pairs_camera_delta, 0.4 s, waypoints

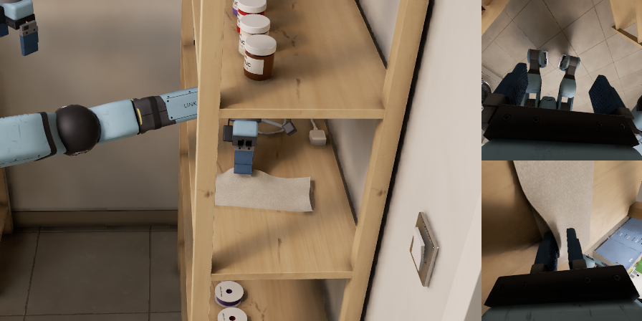R 5 18 1774, -6 100 0, 2 0 -100, 18. L -500 -267 1774, -6 80 60, 76 42 -49, 94. Camera 2002, 6 -80 -60

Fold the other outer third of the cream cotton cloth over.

R: position x=+0 y=-15 z=+12 rotation rx=+11.4 ry=+0.6 rz=+0.2
